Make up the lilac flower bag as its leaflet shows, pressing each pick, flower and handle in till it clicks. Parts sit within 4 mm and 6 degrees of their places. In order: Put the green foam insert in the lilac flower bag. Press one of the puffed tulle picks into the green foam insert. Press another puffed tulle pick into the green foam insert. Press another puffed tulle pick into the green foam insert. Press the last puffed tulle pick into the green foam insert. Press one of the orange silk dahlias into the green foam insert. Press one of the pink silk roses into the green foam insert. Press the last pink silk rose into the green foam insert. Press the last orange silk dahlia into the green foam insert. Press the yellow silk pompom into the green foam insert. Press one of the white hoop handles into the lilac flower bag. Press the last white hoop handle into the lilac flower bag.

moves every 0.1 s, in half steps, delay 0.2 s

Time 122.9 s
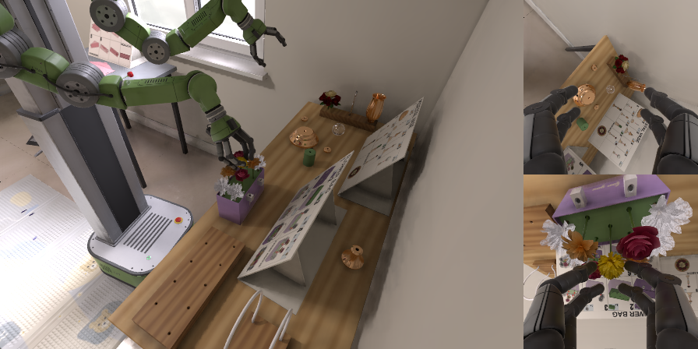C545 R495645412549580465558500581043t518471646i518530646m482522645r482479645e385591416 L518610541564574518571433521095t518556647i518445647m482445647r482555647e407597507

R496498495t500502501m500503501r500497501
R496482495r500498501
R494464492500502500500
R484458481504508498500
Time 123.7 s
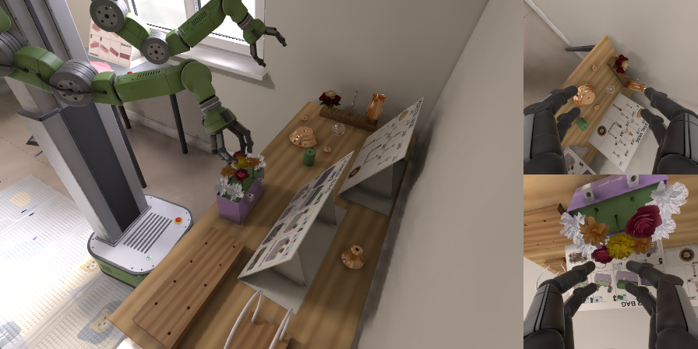C545 R490636408547581463566496575043t518471647i518530646m482529647r482470647e382590415 L518610541564574518571433521095t518556647i518445647m482445647r482555647e407597507

R430512411518546496500
R430512411519546498500
R430510411519546498500
R433510412518544496500
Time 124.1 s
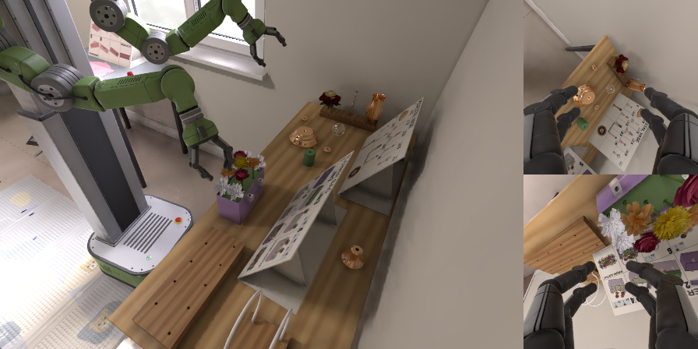C545 R474637387536585461588484545043t518471647i518530646m482529647r482470647e372591409 L518610541564574518571433521095t518556647i518445647m482445647r482555647e407597507

R432510410520544495500
R430510411521546497500
R430510411519546498500
R432510410519544498500
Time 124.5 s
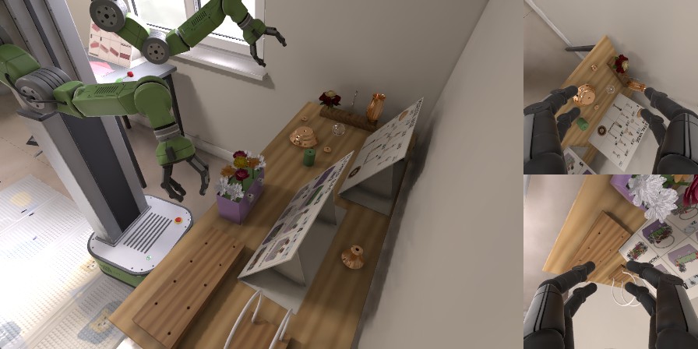C545 R461638371528589463596476514043t518471647i518530646m482529647r482470647e367591407 L518610541564574518571433521095t518556647i518445647m482445647r482555647e407597507

R433510412519544498500
R431512413519544498500
R432510410518546496500
R432510410519546498500e506494484 Le527494520
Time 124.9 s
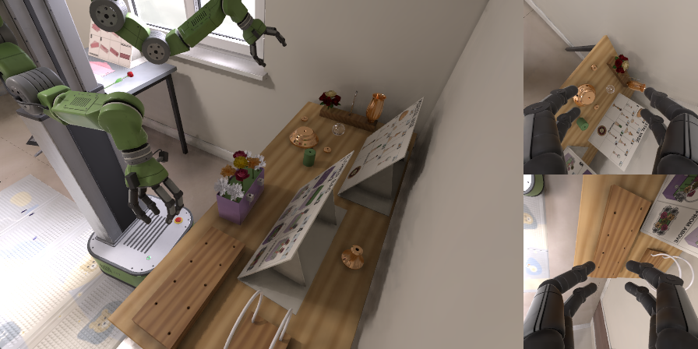C545 R445640353518593469594474478043t518471647i518530646m482529647r482470647e364590403 L518610541564574518571433521095t518556647i518445647m482445647r482555647e407597507

R433510412519544498500
R433512414518544496500
R436512415516542497500
R442512423515538500500
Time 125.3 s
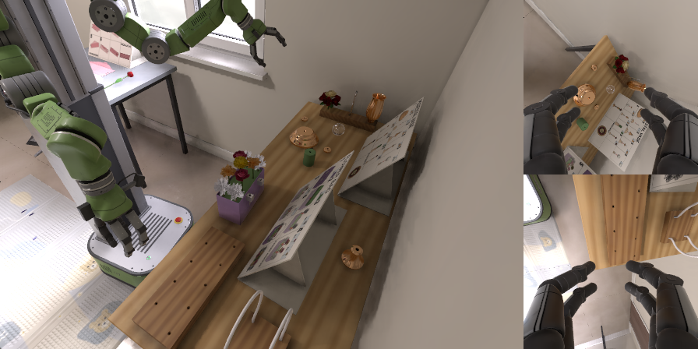C545 R428641332512597479577478440043t518471647i518530646m482529647r482470647e365588393 L518610541564574518571433521095t518556647i518445647m482445647r482555647e407596507

R452510436513532499500
R468508455508522498500
R480506472506512499500
R491506485502506499500
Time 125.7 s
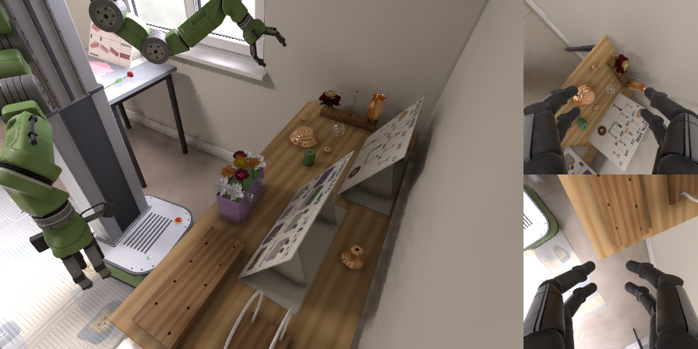C545 R418642319510599486561483422043t518471647i518530646m482529647r482470647e366586386 L518610541564574518571433521095t518556647i518445647m482445647r482555647e407596507

R498506492500502500500
hold
hold
hold
